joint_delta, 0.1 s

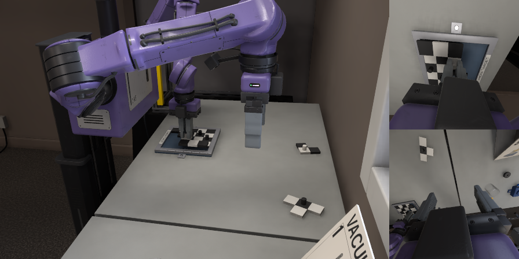R joints 138 53 54 81 73 123 159, 527 -369 1117, 0 0 -100, 0 -100 0, 94. L joints 151 0 50 135 -33 -39 -1, 266 26 897, 0 0 -100, -100 9 0, 12. Torso joints 713. Base. Camera 577 -1015 1423, -24 87 -43, 97 24 -4

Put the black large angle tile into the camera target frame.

R500500500501500500501500 L496487493501490519504489 B500500500
